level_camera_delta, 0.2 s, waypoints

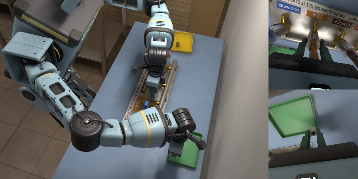R 161 957 478, 0 100 0, -32 0 -95, 19. L 87 906 734, -1 100 0, 30 1 95, 39. Base. Camera 1033, 0 77 63, 100 0 0

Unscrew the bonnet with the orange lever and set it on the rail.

R500500500500500500490 L501500500501447500490
